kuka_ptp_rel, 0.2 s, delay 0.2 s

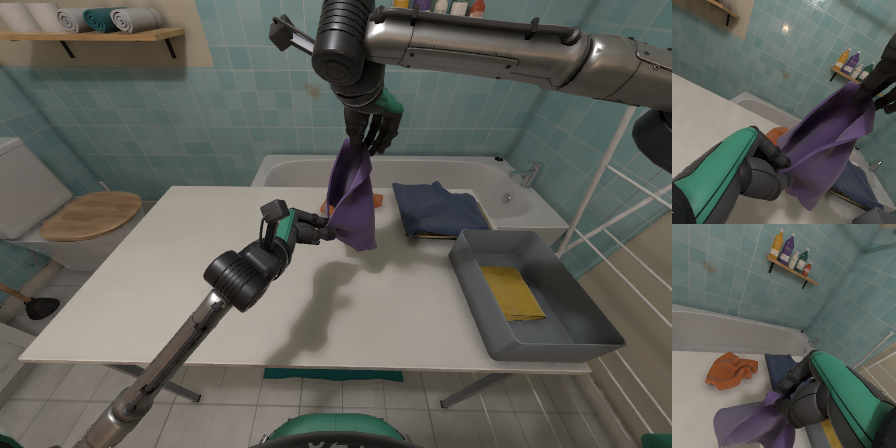R joints 110 25 -90 102 60 -102 110, 525 -45 374, 21 6 -98, 79 -59 13, 0, tips 13 38 123, 21 49 125, 6 53 127, -13 47 121, -28 49 109. L joints 5 26 -31 136 0 -58 98, 445 14 233, 40 -79 -47, -89 -45 1, 0, tips 13 -38 125, 22 -49 125, 4 -48 126, -12 -47 122, -28 -48 109. Torso joints 315. Base. Head 0 41. Camera 109 0 575, 71 0 -70, 0 -100 0

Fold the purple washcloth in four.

R: PTP_REL {A1 -2.72, A2 6.16, A3 1.46, A4 4.29, A5 -1.23, A6 6.47, A7 -1.73}
L: PTP_REL {A1 4.96, A2 3.84, A3 2.40, A4 -0.28, A5 10.16, A6 -2.56, A7 -4.16}
SET_torso({t1 -0.8})
